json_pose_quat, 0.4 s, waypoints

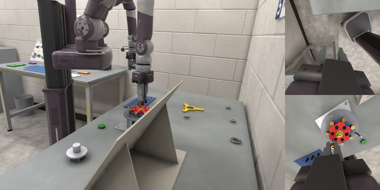R 302 -294 125, 0 0 -100, -74 -68 0, 13. L 289 324 145, -1 0 -100, -70 -71 1, 40. Base. Camera 202 -1127 409, 11 94 -31, 99 -10 4
{"right": {"position": [0.302, -0.294, 0.125], "rotation": [0.001, -0.915, 0.403, -0.002], "gripper": 0.013}, "left": {"position": [0.289, 0.324, 0.145], "rotation": [0.002, 0.926, -0.378, -0.004], "gripper": 0.040}, "base": [0.000, 0.000, 0.000]}

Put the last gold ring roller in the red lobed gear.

{"right": {"position": [0.300, -0.293, 0.115], "rotation": [0.005, -0.915, 0.402, -0.005], "gripper": 0.000}, "left": {"position": [0.288, 0.325, 0.145]}, "base": [0.000, 0.000, 0.001]}
